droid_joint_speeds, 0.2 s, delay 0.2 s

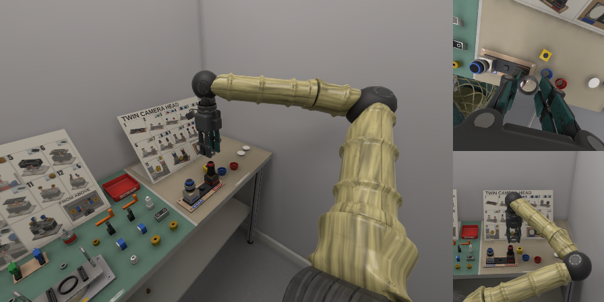R joints 147 67 50 117 -67 -94 32, 588 -392 161, 0 -1 -100, 19 -98 1, 36. Torso joints 422. Base. Head -41 31. Camera 117 -60 493, 64 -57 -51, -66 -75 0

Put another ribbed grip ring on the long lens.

[-0.02, 0.02, -0.02, 0.06, -0.04, 0.04, 0.03, 0.74, 0.002, 0.000, 0.000, 0.00, 0.00, 0.00]
